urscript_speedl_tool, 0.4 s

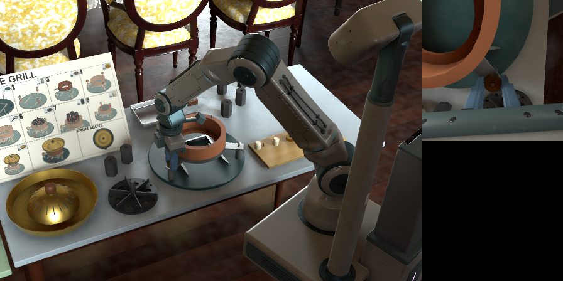R -79 1185 1344, 0 100 0, 39 0 -92, 25. Base. Camera 1259, 2 63 77, 100 -3 0

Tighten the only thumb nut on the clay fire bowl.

speedl(in_tool([0.001, 0.001, 0.003, 0.00, 0.00, 0.56]), a=5)
rq_move(214)
set_base([0.000, 0.000, 0.000])
